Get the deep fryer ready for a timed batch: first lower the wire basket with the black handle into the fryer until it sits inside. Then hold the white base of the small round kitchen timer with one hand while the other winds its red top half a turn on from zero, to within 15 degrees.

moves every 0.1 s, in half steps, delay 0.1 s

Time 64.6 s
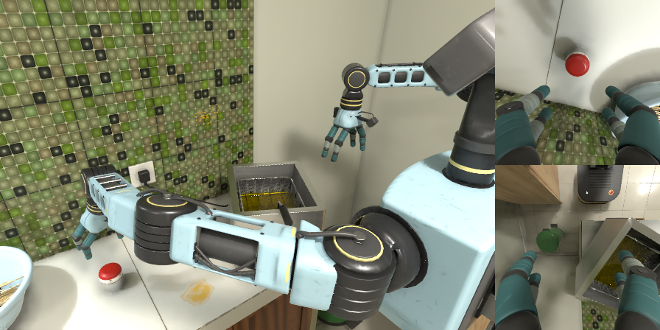C527 R573600471500600500418500443112t519434631i519566631m481566631r481434631e648542452 L401639414472594519444500417078t519547631i519453631m481453631r481546631e468575348

R502556499e496558501 L504554499e502560506
R502550499e498556501 L504548499e501558504
R502540499e497550499 L504538499e501550504
R501526497e497534499 L503524497e501536504
hold
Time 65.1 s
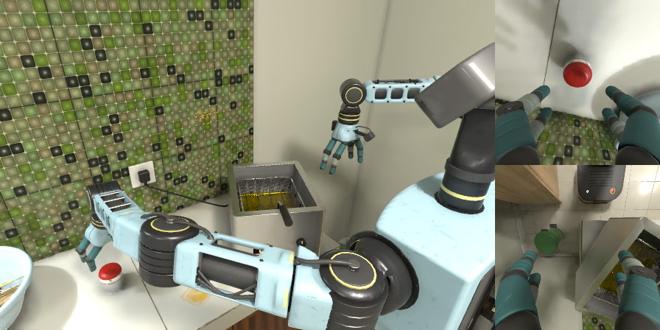C527 R573609471500600500418500443112t519434631i519566631m481566631r481434631e647553452 L401649414472594519444500417078t519547631i519453631m481453631r481546631e468586348

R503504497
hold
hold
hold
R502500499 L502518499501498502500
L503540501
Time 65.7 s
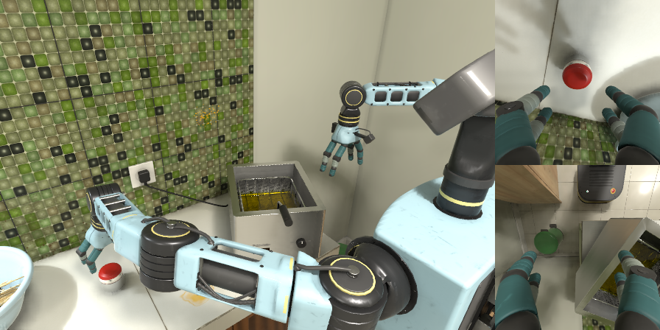C527 R573611471500600500418500443112t519434631i519566631m481566631r481434631e647555451 L401650414472594519444500417078t519547631i519453631m481453631r481546631e468588347

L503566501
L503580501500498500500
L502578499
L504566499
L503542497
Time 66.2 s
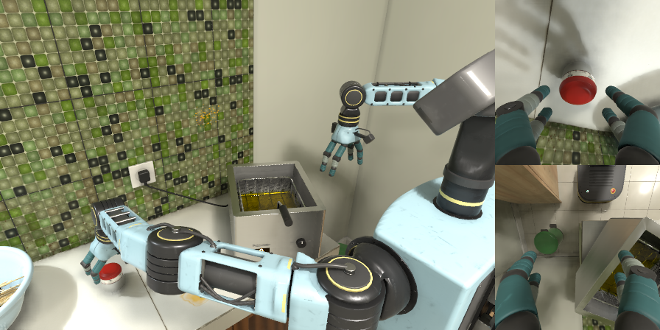C527 R573611471500600500418500443112t519434631i519566631m481566631r481434631e647555452 L401661414472594519445500416078t519547631i519453631m481453631r481546631e470594351

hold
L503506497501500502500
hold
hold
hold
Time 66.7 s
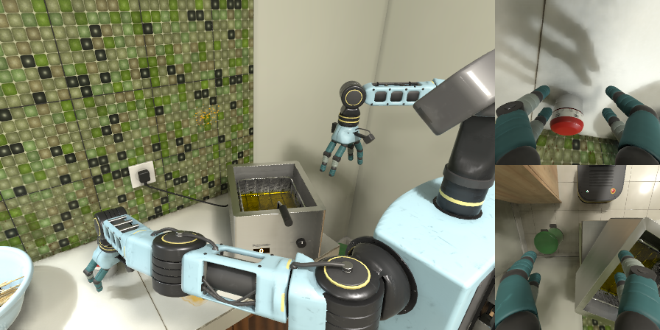C527 R573611471500600500418500443112t519434631i519566631m481566631r481434631e647555451 L401668414471594519446500416078t519547631i519453631m481453631r481546631e470597352

L504480499
L504462499
L499434503503500503500
L493418511507500510500
L476420531516502524500
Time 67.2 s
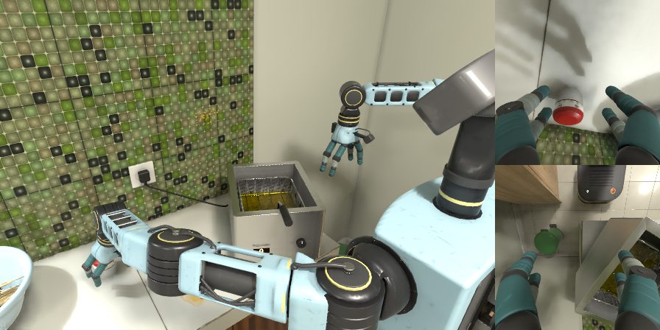C527 R573611471500600500418500443112t519434631i519566631m481566631r481434631e647555452 L400661415470593519446500416078t519547631i519453631m481453631r481546631e469595350

L463440549525504538500
L459486557528506543500
L462528552527504540500
L475562535519504528500
L489578518
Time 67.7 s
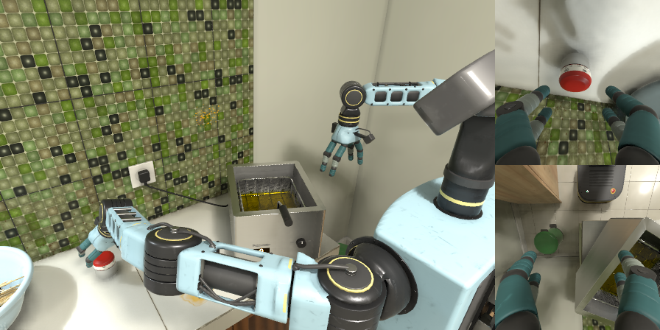C527 R573611471500600500418500443112t519434631i519566631m481566631r481434631e647555452 L392656424450580533444500417078t519547631i519453631m481453631r481546631e469592349

L497574505
L502562499
L503540497
hold
hold
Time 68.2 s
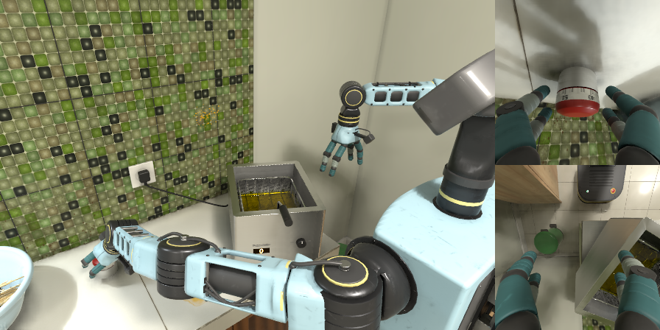C527 R573611471500600500418500443112t519434631i519566631m481566631r481434631e647555451 L391668426447577536443500418078t519547631i519453631m481453631r481546631e472601354

hold
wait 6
Lt500495500i500504500m500504500r500495500
hold
Lt500495500i500504500m500504500r500495500
Lt500495500i500505500m500504500r500495500
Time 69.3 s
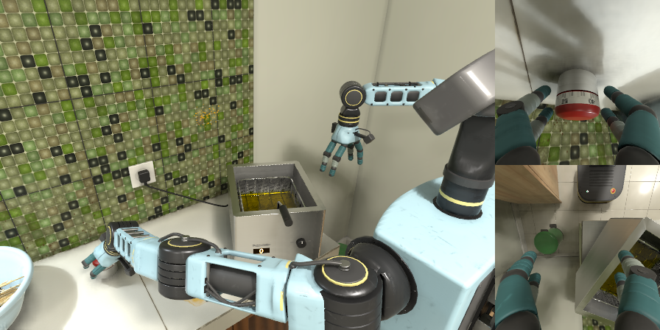C527 R573611471500600500418500443112t519434631i519566631m481566631r481434631e647555451 L391669426447577536443500418072t519544631i519455631m481455631r481544631e472602354

Lt500495500i500505500m500504500r500495500
Lt500495500i500505500m500504500r500495500
Lt500495500i500505500m500504500r500495500
Lt500495500i500505500m500505500r500495500
Lt500495500i500505500r500495500
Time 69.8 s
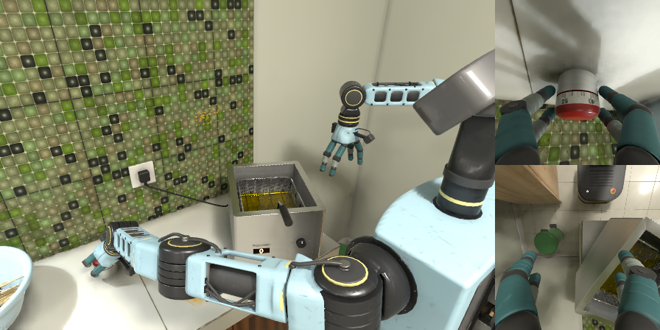C527 R573611471500600500418500443112t519434631i519566631m481566631r481434631e647555451 L391669426447577536443500418058t519537631i519462631m481460631r481537631e472602354

Lt499500500i500505500m500505500r500495500
Lt500501500i500500499m500505500r500495500
Lm500505500r500501500
Lt500499500i500501500m500501500r500499500
Lt500490498i500515498m500514497r500485497
L505496496t500480496i500529493m500528492r500471492
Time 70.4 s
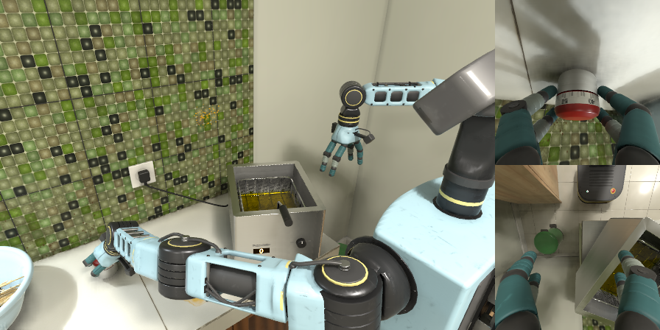C527 R573611471500600500418500443112t519434631i519566631m481566631r481434631e647555451 L391669426447577536443500418056t519536631i519463631m481466632r481534631e472602354

Lt500475493i500538488m500537487r500462486
Lm500536487
Lr500465487
R502498499501500502500t500506500i500494500m500494500r500506500 L504494499
R495490497498500507500t500512500i500488500m500488500r500512500 L504478499
R487478493495500512500t500512500 L504456499
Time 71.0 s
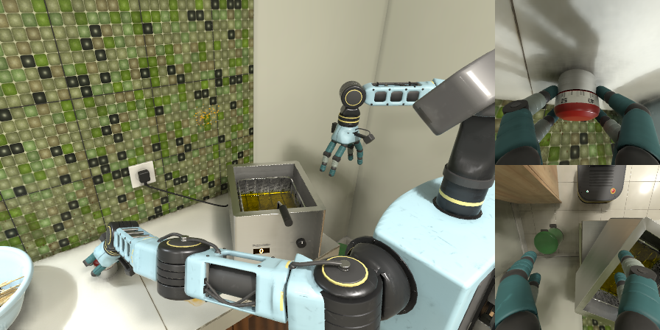C527 R573611471500600500418500443112t519434631i519566631m481566631r481434631e647555451 L391669426447577536443500418050t519532630i519466631m481468631r481531631e472602354

R476464491493500519500t500511500i500489500m500489500r500511500 L506422498502500499500
R466450486489500526500t500502500i500499500m500499500r500501500 L515394500505502496500
R453440483486500534500t500507500i500489501m500489501r500511501 L535380499511506488500
R443434480482500541500t500504500i500496500m500496500r500504500 L560382504521510479500e479438427
R436436478480500548500i500497499m500497499r500503499e503508503 L587394508528514470500e482450416
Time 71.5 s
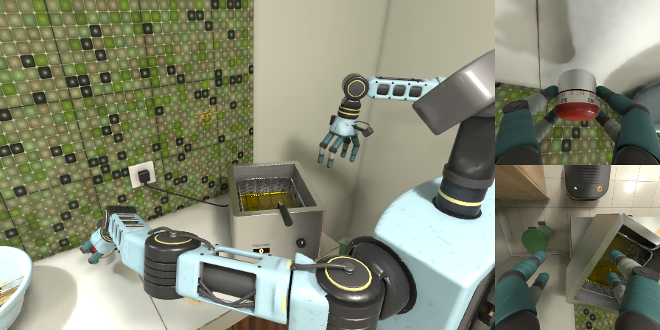C527 R567604469487599495419486443087t519449631i519552632m481552632r481448632e648556451 L393654426449577538442503418049t519532630i519466631m481468631r481531631e468593347

R432438477479500553500 L604406511534518462500e488466414
R428444479477500553500t500511500i500485500m500485500r500515500 L617416513539520458500
R428450477478500555500t500500499i500499500m500499500r500501500 L620420515541522456500
R426460477478500555500t500498500 L622424516542522455500
R428466477478500555500 L622424516542522455500
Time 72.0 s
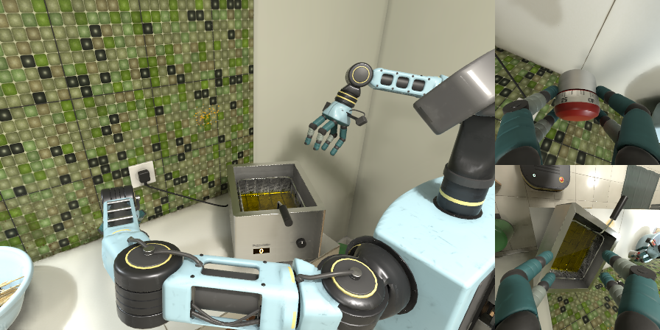C527 R552592464455587481430452448067t519458631i519541632m481541632r481459632e649558453 L413636429472575560439534429049t519532630i519466631m481468631r481531631e465586329

R428474477478500555500t500498500 L622424516542522455500
R428480477476502556500 L622424516542522455500
R427488475476502556500 L622426516542522455500
R425496475476500556500e488568527 L622426516542522455500
R425504475478500555500e478582530 L622428516542522455500
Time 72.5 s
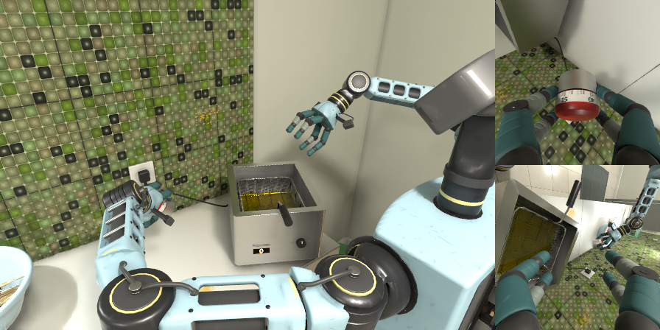C527 R536586459427561469453423458078t519453631i519547631m481547631r481453631e649566456 L437621433503558581446569452049t519532630i519466631m481468631r481531631e466588317

R425510475478500555500e476602531 L622428516542522455500
R426518477478502555500e465612528 L621428517542522455500
R425526475476502556500e457628522 L621428518542522455500e502518493
R425536475476502551500e447638512 L623428518542522455500e501526502
R427540475479502546500e440640502 L621430517542522455500
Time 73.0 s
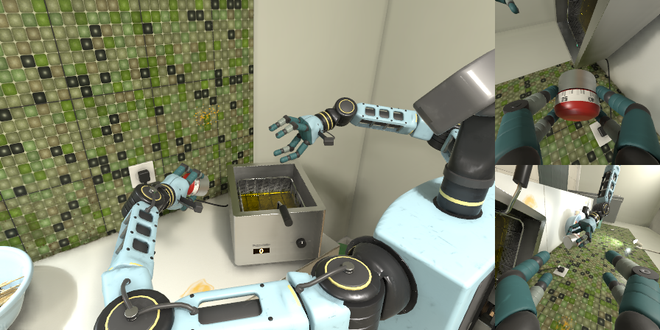C527 R520587454411526462485406471078t519453631i519547631m481547631r481453631e643584462 L462607437529528591466592482049t519532630i519467631m481468631r481531631e467591312

R431534474484502535500e433622494 L610436516539520458500
R435524474489502524500e434592489 L594444512533516464500
R442512474494502514500e438558490 L568458510526512475500
R448506474e443530493 L545474505516508484500
R452502475e448510495 L523486501510504491500
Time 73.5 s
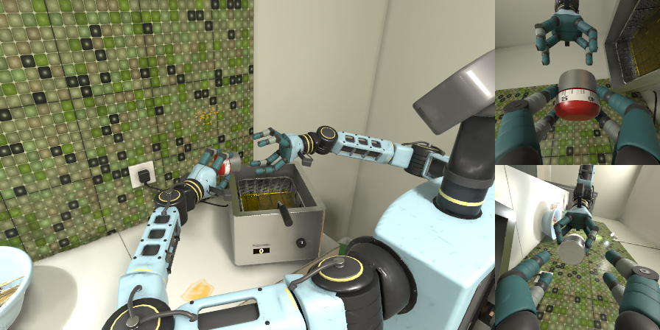C527 R505592450408501461507402481078t519453631i519547631m481547631r481453631e631605462 L483594440544496590491599508049t519532630i519467631m481468631r481531631e467597314

R455500476e451500497 L513492500
R459498477e457496497
R465498482e463494497
R477500486
hold
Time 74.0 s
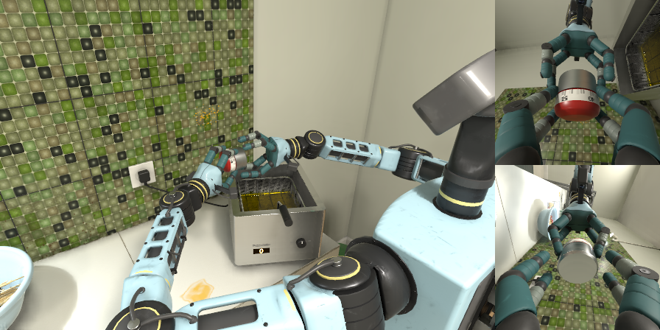C527 R496593446408500461508402481078t519453631i519547631m481547631r481453631e622606461 L486593440545491589495599513049t519532630i519467631m481468631r481531631e467599315

hold
hold
hold
Rt500505500i500495500m500495500r500505500
Lt499478494i501536487m501535487r501465486
Rt500505500
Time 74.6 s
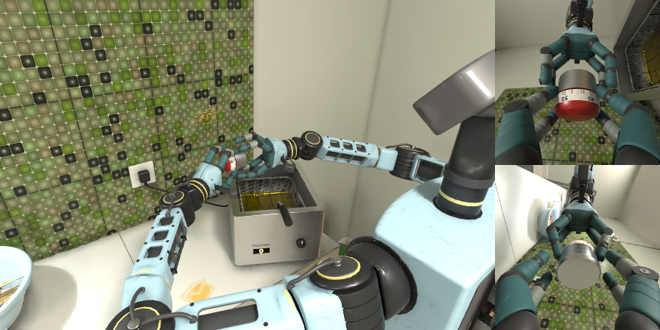C527 R494593445408500461508402481076t519454631i519547631m481547631r481453631e620605461 L486593440545491589495599513049t519532630i519467631m481468631r481531631e467599315

Rt500505500i500495500m500495500r500505500
Rt500505500i500495500m500495500r500505500
Rt500505500i500495500m500495500r500505500
Rt500505500i500495500m500495500r500505500
Rt500505500i500495500m500495500r500505500
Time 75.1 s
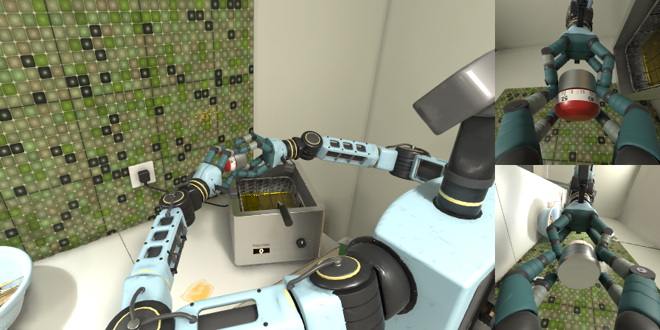C527 R494593445408500461508402481061t519462631i519539631m481539631r481461631e620605461 L486592440545491589495599513049t519532630i519467631m481468631r481531631e467599315

Rt500505500i500495500m500495500r500505500
Rt500505500i500495500m500495500r500505500
Rt500505500i500495500m500500499r500505500
Rt500505500i500495500m500501500r500505500
Rt500505500i500495500r500500499
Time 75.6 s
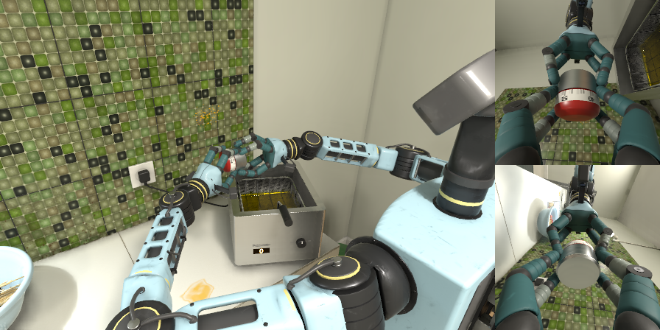C527 R494593445408500461508402481051t519468631i519535631m481536631r481468631e620605461 L486592440545491589495599513049t519532630i519467631m481468631r481531631e467599315

Rt500505500r500499500
Rt500506500i500500499r500499500
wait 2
Rt500506499
Rm500500499
hold
Ri500500501
Rt500506499
hold
Rt500507499i500491499m500491500r500509499
Rt500515496i500478496m500478497r500522495
Rt500523492i500466489m500466490r500533488
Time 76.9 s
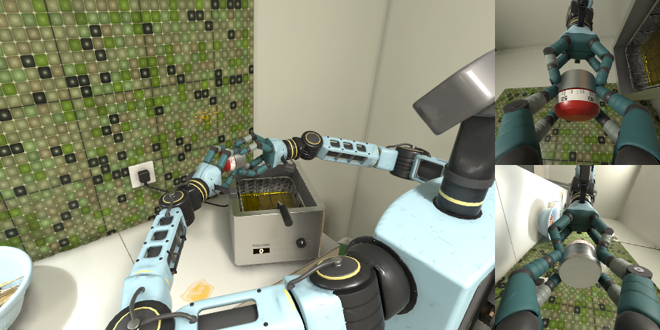C527 R494593445408500461508402481048t519470632i519534631m481536631r481470631e620605461 L486592440545491589495599513048t519532630i519467631m481468631r481530631e467599315

Rt500526491i500464487m500464488r500534486
Rr500534486 Lt500479495i501536486m501535487r501465486
Li501536486m501535487r501465487
hold
Rt499524492
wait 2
Lt499480496i501537486m501535487r501465487
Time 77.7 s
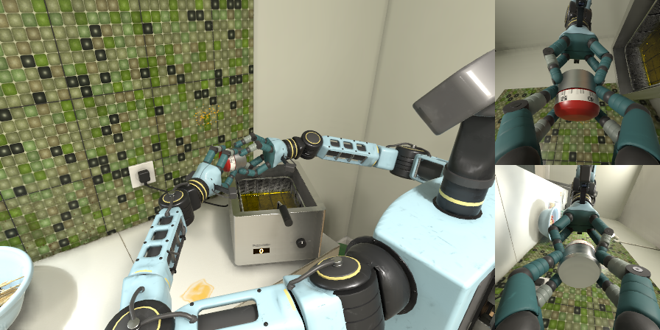C527 R494593445408501461507402480044t519472630i519532631m481534631r481471631e620605461 L486592440545491589494599512048t519531630i519467631m481468631r481530631e467599315

Li501537486m501535487r501465487
Li501537486m501535488r501465487
Li501536486m501535488r501465487
Li501536486m501535487r501465487
Li501536486m501536487r501465487
Li501537486m501536487r501465487
Li501537486m501536487r501465487
Li501537486m501536487r501465487
Li501536486m501536487r501465487
Lt500490498i501520495m501519495r501482495
Lt500501500i500501500m500501500r500501500
Lt500502500i500498500m500498500r500502500
Lt500505500i500496500m500496500r500504500
Rt500521493m500465488r500535485 Lt500506500i500494500m500494500r500507500
Lt500507501i500494500m500494500r500508500
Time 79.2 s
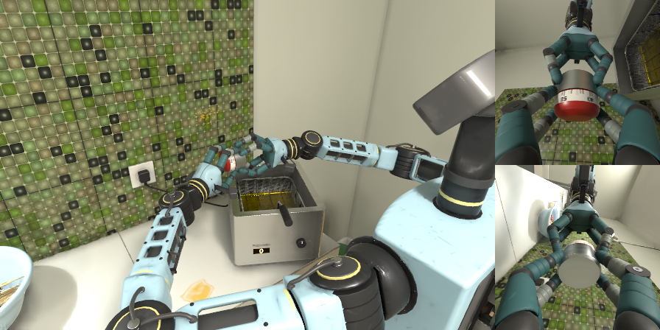C527 R494593445408501461507402481042t519474630i519532631m481534631r481471631e620605461 L486592440545491589495599512053t519533630i519464631m481466631r481533631e467599315

Lt500504501i500498500m500496500r500505500
Lm500499500
L501498497501506502500
L499500498499514503500
L498498501499526504500
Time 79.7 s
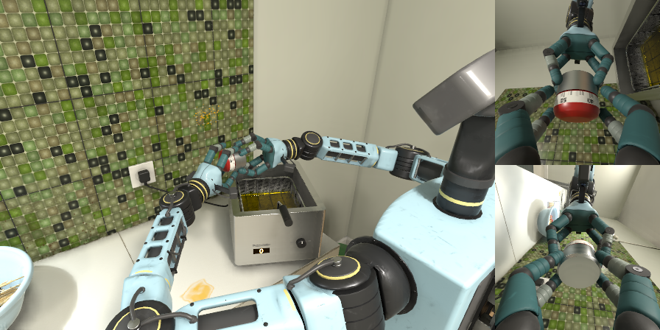C527 R494593445408500461508402481042t519474630i519532631m481534631r481471631e620605461 L486592440546491589495599513064t519540631i519460631m481460631r481539631e467599315

L497498503497540505500
L495500504498552507500
L492500502496564508500
L492500502497568509500
L495498504497568509500
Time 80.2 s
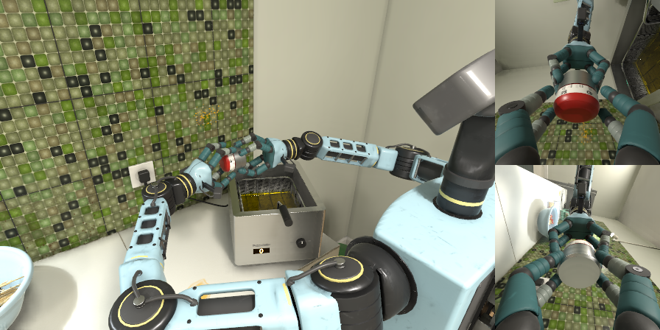C527 R494593445408500461508402481042t519474630i519532631m481534631r481471631e620605461 L485593441568493573495599513064t519540631i519460631m481460631r481539631e466599326

L497498503496558508500
L501498502496546508500
L502498499497532505500
hold
hold
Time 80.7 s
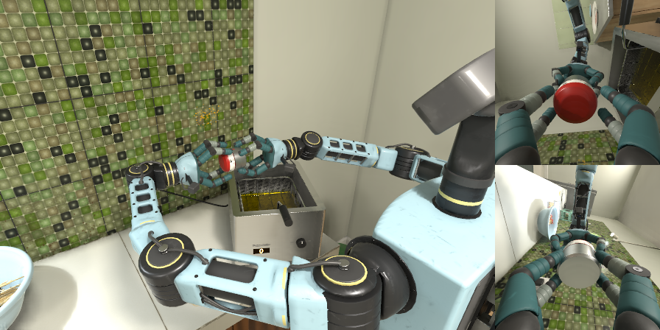C527 R494593445408500461508402481042t519474630i519532631m481534631r481471631e620605461 L484593441590499544495599513064t519540631i519460631m481460631r481539631e469597349

hold
hold
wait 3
L504498501
hold
hold
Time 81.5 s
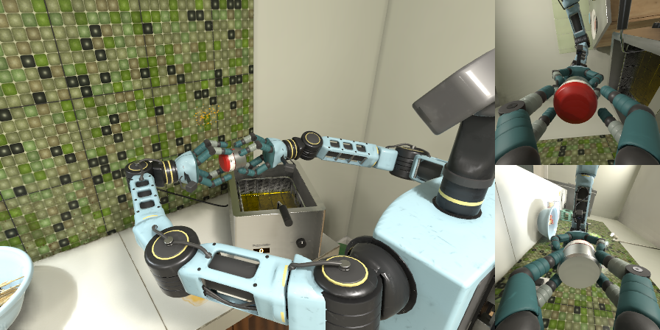C527 R494593445408500461508402481042t519474630i519532631m481534631r481471631e620605461 L484593441592500539495599513064t519540631i519460631m481460631r481539631e470596352

hold
hold
Lt500495500i500505500m500505500r500495500
hold
Lt500495500i500505500m500505500r500495500
Lt500495500i500501500m500505500r500495500
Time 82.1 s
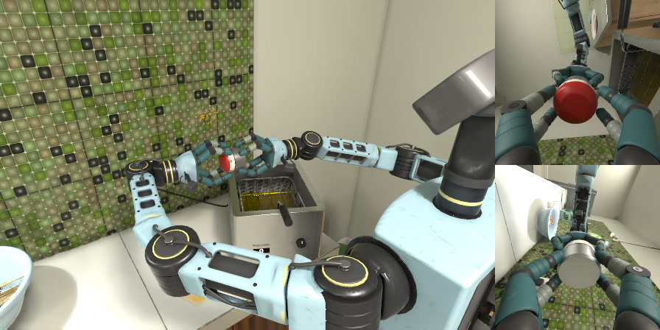C527 R494593445408500461508402481042t519474630i519532631m481534631r481471631e620605461 L484593441592499539495599513057t519536631i519463631m481464631r481536631e470596352

Lt500495500m500505500r500495500
R504496499 Lt500495500m500505500r500495500
Lt500495500m500500499r500495500
Lt500501500r500495500
Lr500495500
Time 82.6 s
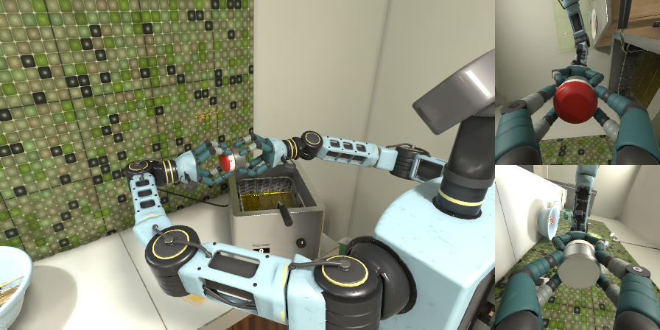C527 R494593445408500461508402481042t519474630i519532631m481534631r481471631e620605461 L484593441592499539495599513052t519530631i519462631m481466631r481529631e470596352

Lr500495500
Lt500495500i500508500m500508500r500494499
Lt500485497i500522496m500522496r500480494
Rt499520494 Lt500477493i500535490m500534490r500468487
Lt500476492i500537488m500536487r500465484
Lt499478493i500537488r500466485
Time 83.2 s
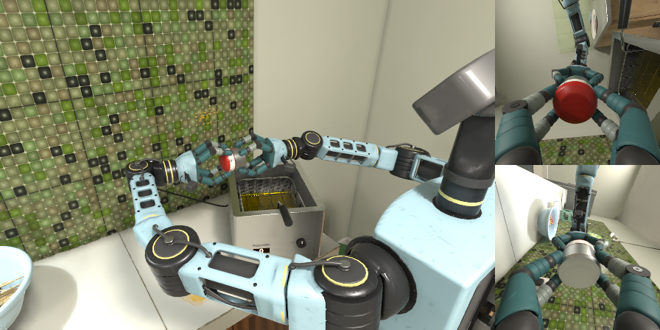C527 R494593445408500461508402481042t519474630i519532631m481534631r481471631e620605461 L484593441592499539495599513047t519528630i519465631m481468631r481525631e470596352

hold
L503500497505500503500
L503498495513500507500
L501498496525500513500
L500498494541500518500
L500498494558500526500
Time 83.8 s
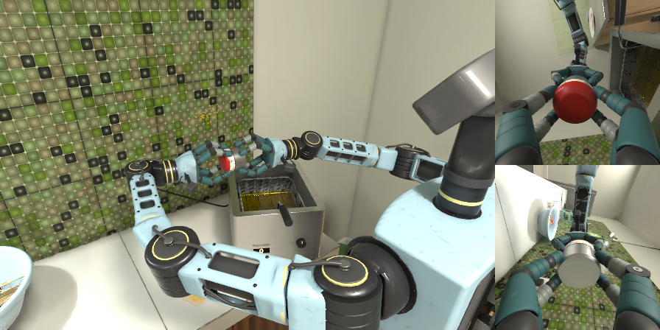C527 R494593445408500461508402481042t519474630i519532631m481534631r481471631e620605461 L484593441592500539491597521047t519528630i519465631m481468631r481525630e470596352

L502500493573500532500
L503498495585500536500
L503500495592500540500
L503500495597502541500
L503500495597502541500
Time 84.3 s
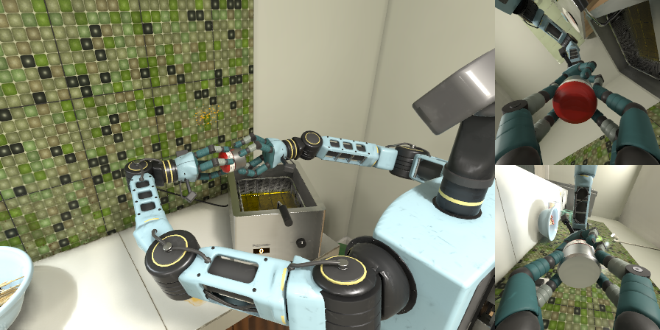C527 R494593444408501461507402481042t519474630i519532631m481534631r481471631e620605461 L483593441592500540471569566047t519528630i519465631m481468631r481525630e470598351

L503500495597502541500
L503500495599502540500
L503500495599502540500e505508509
L503502495599504540500
L503502495599504540500
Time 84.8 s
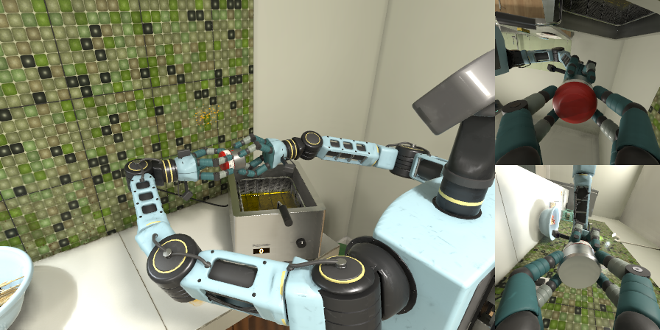C527 R494593444408502462506402480042t519474630i519532631m481534631r481471630e620604461 L483592441592501540460504591047t519528630i519465631m481468631r481525630e471601352

L503502495599504542500
L505502494599502542500
L505502494599502540500
L503504495597504541500
L503504495597504541500
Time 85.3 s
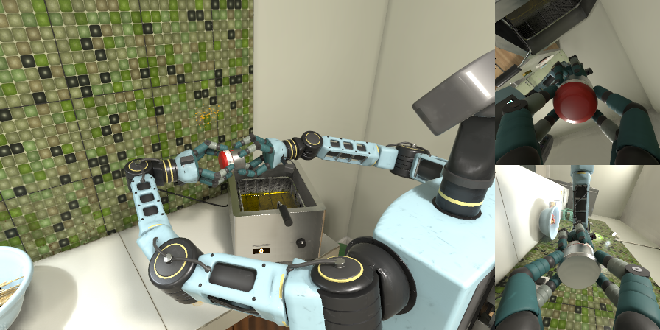C527 R494594445407502462506402480042t519473630i519531631m481533631r481471630e621604461 L484592441591500540468441574047t519528630i519465631m481469631r481526631e471603352

L503504495597504541500
L503504495597502541500
L503502495590502539500
L501502496580502534500
L501502496565504528500
